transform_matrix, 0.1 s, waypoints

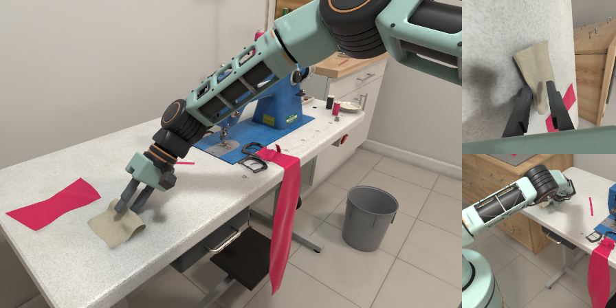R 715 176 14, 9 70 -71, 9 70 71, 23. Camera 237 392 425, 57 -66 -48, -75 -66 2
matrix: -0.992 0.094 0.088 0.715 0.128 0.701 0.702 0.176 0.004 0.707 -0.707 0.014; gripper: 0.023

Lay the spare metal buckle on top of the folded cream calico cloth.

matrix: -0.992 0.090 0.092 0.706 0.128 0.705 0.697 0.144 -0.002 0.703 -0.711 0.032
